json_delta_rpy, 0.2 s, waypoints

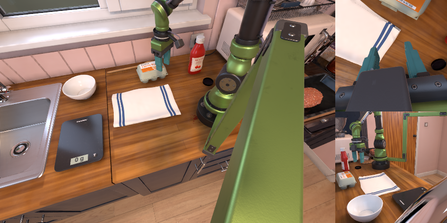R 293 -37 144, 1 0 -100, -8 -100 0, 50. Camera 15 436 537, 28 -51 -81, -88 -47 0

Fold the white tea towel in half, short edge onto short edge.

{"arm": {"position": {"x": 7.5, "y": 17.7, "z": 33.0}, "rotation": {"roll": 0.1, "pitch": 0.2, "yaw": 0.0}}}
